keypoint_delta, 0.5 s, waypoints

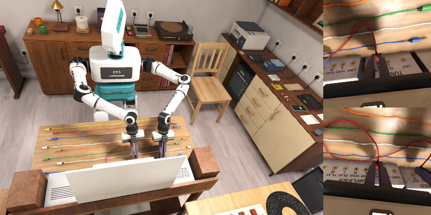R 9 1091 623, 18 90 -39, 97 -10 23, 10. L 176 1093 643, 11 91 -41, 97 0 24, 11. Base. Camera 1151, 11 71 69, 99 -16 0

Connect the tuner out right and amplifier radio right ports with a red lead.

R501506498512498502492500498 L499505497491500498512500503 B500500500
